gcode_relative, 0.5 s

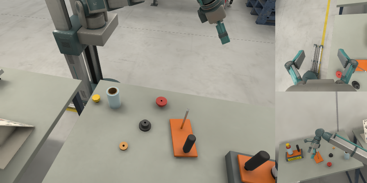R 776 -422 347, 55 29 -78, 18 -96 -23, 96. Camera 603 -1052 644, -16 66 -73, 97 22 0

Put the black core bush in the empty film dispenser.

G91 G1 X-57.4 Y-62.6 Z-11.2 A-6.5 B-15.5 C6.4 S96.0
